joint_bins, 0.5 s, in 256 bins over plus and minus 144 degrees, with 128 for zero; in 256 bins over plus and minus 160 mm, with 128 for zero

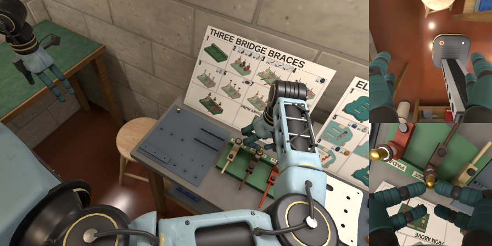R joints 78 58 -82 80 84 -87 -99, 532 -367 945, 0 -1 -100, -51 86 0, 9, tips 19 -13 109, 19 12 109, -19 12 109, -19 -13 109. L joints -6 127 13 140 -61 66 -40, 318 250 1047, 0 0 -100, 0 -100 0, 112, tips 19 66 131, 19 -66 131, -19 -66 131, -19 66 131. Torso joints 727. Base. Camera 93 -344 1553, 51 29 -81, 52 -86 2

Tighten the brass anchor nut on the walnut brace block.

129 131 127 133 128 129 88 21 128 128 128 128 128 128 128 128 128 128 128 128 128 128 128 128 128 128 128 255 128 128 128 128 128 128 128 128 128 128 128 128 128 128 128 128
